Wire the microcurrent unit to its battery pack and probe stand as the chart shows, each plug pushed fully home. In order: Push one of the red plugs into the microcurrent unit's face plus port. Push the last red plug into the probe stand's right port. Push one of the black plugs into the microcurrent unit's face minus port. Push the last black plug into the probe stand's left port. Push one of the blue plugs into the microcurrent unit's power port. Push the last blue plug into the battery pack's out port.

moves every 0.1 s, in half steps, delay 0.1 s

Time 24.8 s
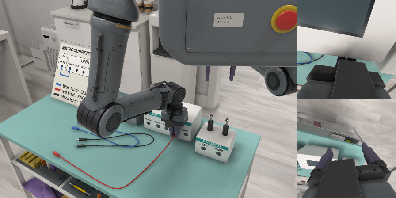C533 R572648509500600500599500490094e596600422 L519685459504600508588500453011e462603388

hold
hold
L497500499
hold
hold
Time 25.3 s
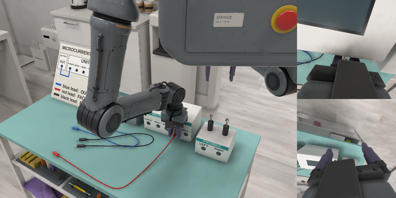C533 R572648509500600500600500490094e596600422 L518685459504600508588500453026e462603388

hold
L496480495
L488458489500498500500
L467454473500488500500
L446458462501478502500
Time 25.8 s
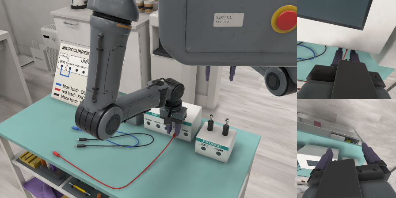C533 R572648509500600500599500490094e596600422 L515677456504600508590500456026e461601381

L424464455501472502500
L412470457500468500500
L408480469500466500500
L405490485500468500500
L401496497500468500500
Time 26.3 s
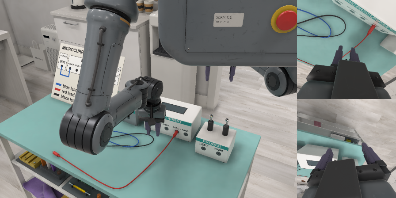C533 R571648509500600500600500490094e596600422 L491670447501600509599500485026e464592359

L396498501500468500500
L395498503501468502500
L395500503499468503500
L396500505499468503500e567526551
L398502505500468500500e533530563
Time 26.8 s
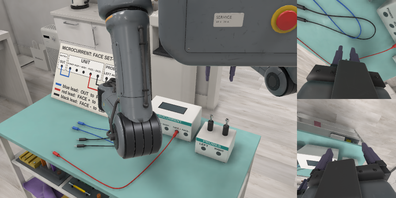C533 R572648509500600500599500490094e596600422 L462670447498600508599500516026e491596362

L395502503500468500500e510532569
L394500502501468502500e507528574
L398500500498468501500
L400500499498470501500
L394500502501470502500
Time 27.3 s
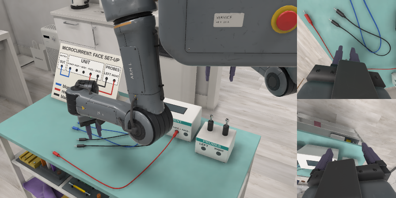C533 R572648509500600500599500490094e596600422 L433671447496600508589500545026e493604383

L391504498501468502500
L397516496498468501500
L407526495498468501500
L419532493501472502500
L433532490501476502500
